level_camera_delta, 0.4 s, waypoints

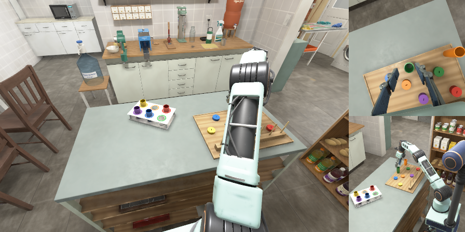R 353 515 727, -3 97 22, 99 0 15, 56. Base. Camera 643, 0 67 74, 100 0 0

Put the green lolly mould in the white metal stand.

R505546500500500500500 B500500500
